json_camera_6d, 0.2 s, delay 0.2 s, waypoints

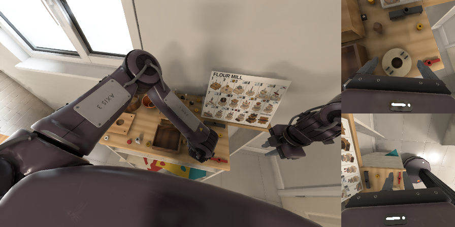R 398 150 508, 0 56 83, -5 83 -56, 26. L 159 173 660, 25 16 96, 85 44 -29, 110. Base. Head 12 56. Camera 719, 0 -56 -83
{"right": {"position": [0.398, 0.150, 0.508], "rotation": [0.999, 0.042, -0.029, -0.051, 0.828, -0.558], "gripper": 0.026}, "left": {"position": [0.159, 0.173, 0.660], "rotation": [0.469, -0.883, 0.025, 0.848, 0.442, -0.293], "gripper": 0.110}, "base": [0.000, 0.000, 0.000], "head": [0.218, 0.977]}

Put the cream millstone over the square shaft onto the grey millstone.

{"right": {"position": [0.398, 0.151, 0.508], "rotation": [0.999, 0.042, -0.030, -0.051, 0.828, -0.558], "gripper": 0.026}, "left": {"position": [0.156, 0.173, 0.661], "rotation": [0.460, -0.888, 0.028, 0.853, 0.433, -0.290], "gripper": 0.110}, "base": [0.000, 0.000, 0.000], "head": [0.211, 0.977]}
